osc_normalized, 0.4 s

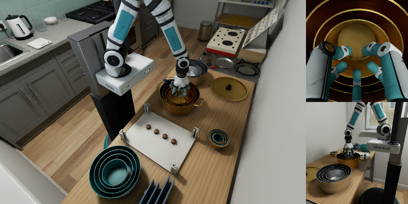R 369 211 106, -1 0 -100, 16 99 0, 42, tips 0 -29 146, 28 -9 146, 17 24 146, -17 24 147, -28 -9 147. Base. Camera 706 -472 835, -43 52 -74, 79 61 -3

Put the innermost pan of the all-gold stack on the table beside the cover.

[0.000, 0.000, -0.365, 0.000, 0.000, 0.000, 0.46, 0.000, 0.000, 0.000, 0.000, 0.000, 0.000, 0.000, 0.000, 0.000, 0.000, 0.000, 0.000, 0.000, 0.000, 0.000, 0.000, 0.000, 0.000]
